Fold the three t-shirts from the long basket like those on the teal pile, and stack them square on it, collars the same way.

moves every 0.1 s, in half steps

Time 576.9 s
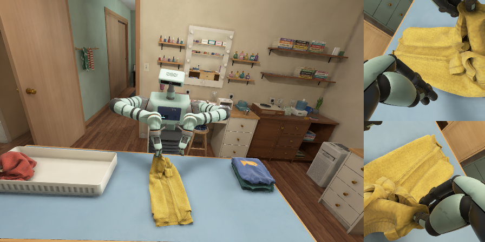C524 R480643450490597522534524409000t515538602i518551605m502548604e409591493 L519643452505598519527480594000t511451599i517464603m503460604e581591507

L494504521492512503500t502520506i501486504m500492502
L494504521494512504500i501488502m501492501
L494504519495510502500t502519506i501487503m500493502
L494504519493510501500t501520506i501486503m500491502
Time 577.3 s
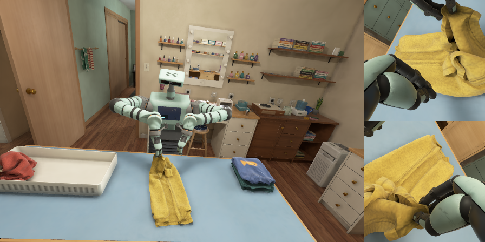C524 R480642450490597522534524409000t515538602i518551605m502548604e409591493 L517645455504599513536486592000t511452598i517463601m503457603e585592509

L494504521493510501500i501485504m500492502e511504504
L494504521495510502500t501522506m500490502
L494504519495512502500i501484505m500492503
L482508517494510504500t501523507i501483505m500489503
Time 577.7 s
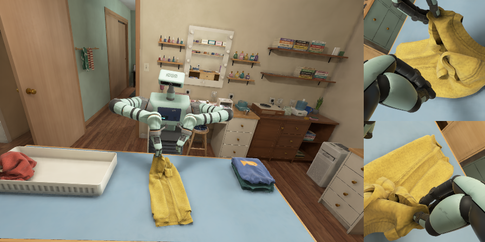C524 R480642450490597522534524409000t515538602i518551605m502548604e409592493 L516646459503600508544492590000t512453597i517463600m503456603e587593510

L467522519494510504500m500491503
L458528518495510502500t501524507i501482505m500489502
L455530514495508502500i501482506m500491502
L456530512494508504500t501525507i501481506m500490502
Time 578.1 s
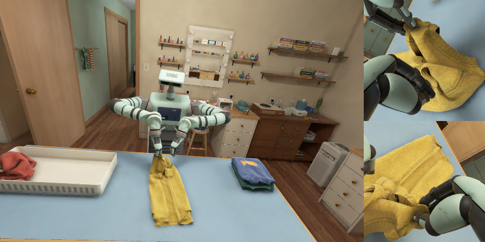C524 R480642450490597522534524409000t515538602i518551605m502548604e409592493 L506653461501600504550496587000t510462600i518456602m503448604e584597507

L457526515494510504500t502522507m500494502
L459526516494510504500t502511502i500492501m500496501
L459526516494508504500t501510500i500491500m500492500
L471518512495506502500t500512500i500489500m500489500
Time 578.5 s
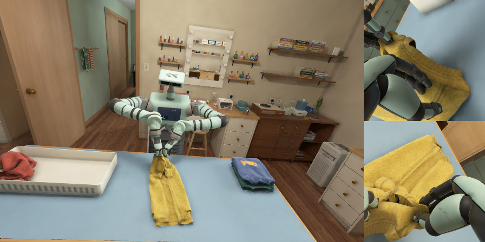C524 R480642450490597522534524409000t515538602i518551605m502548604e409592493 L497659464499600499555501583029t513481604i518440605m503440605e579603504

L489506506
hold
hold
hold
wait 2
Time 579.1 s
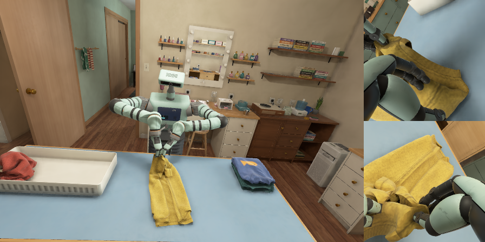C524 R480642450490597522534524409000t515538602i518551605m502548604e409592493 L496660464499600499556502583043t512489604i518433605m503433605e578604503

R497504518498500499500 L519482512502492501500
R494512532496498499500 L539466520504482500500
R493512538494496500500 L546460525503480497500
R493512538494496500500 L548462526503480497500t500499500
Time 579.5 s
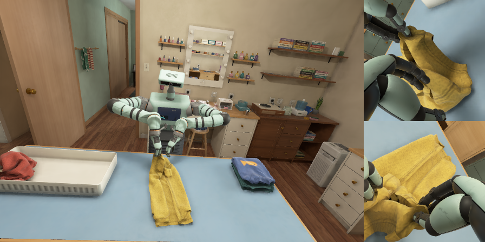C524 R479645455490598519536521409000t515538602i518551605m502548604e405592494 L504655467499600500547500588043t512489604i518433605m503433605e583599507

R494514536496498499500 L549464524505480498500
R495516535496498499500 L545466522504482500500
R494520530494496498500 L530482516503488499500
R495524528494496498500 L514498512503494499500
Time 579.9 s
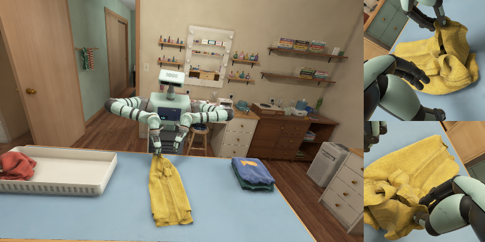C524 R477650462491599515538517409000t515538602i518551605m502548604e400594496 L513649472499600503536498593043t512488604i518433605m503433605e590593512

R494526526495496496500 L507504509503496499500
R494528526493494495500e485514505 L507506509501496498500
R495528528493496497500 L507506509500496500500
R493528527493496497500 L507506509500496500500
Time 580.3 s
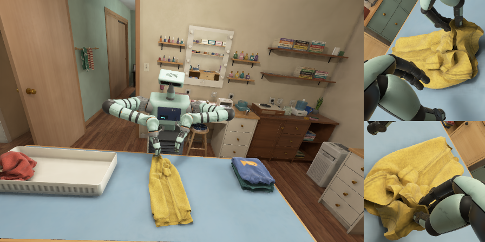C524 R476657468494599509542511410000t515538602i518551605m502548604e397596497 L515651474499600504533497594043t512488604i518433605m503433605e591593513

R494526526493496497500 L509506510
R494526526494496498500 L508504507500498500500
R495526522493496495500 L505502504
R498526516493496495500
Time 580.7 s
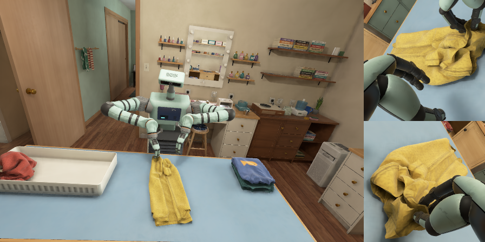C524 R475663472496600504545505411000t515538602i518551605m502548604e393601498 L516652475499600504531497595043t512488604i518433605m503433605e592594513

R498526514493496497500
R498526514491496496500
R498526514491498496500
R498524514493498497500
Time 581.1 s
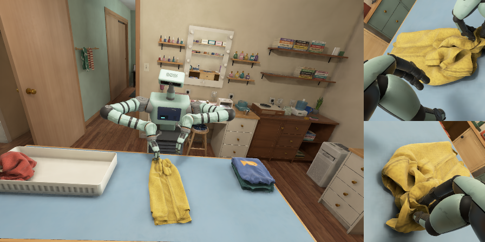C524 R475670475499600497547498412000t515538602i518551605m502548604e392607498 L516652475499600504531497595043t512488604i518433605m503433605e592594513

R498514510i498472485
R500502504499500497500
Rt504530480
R499496502
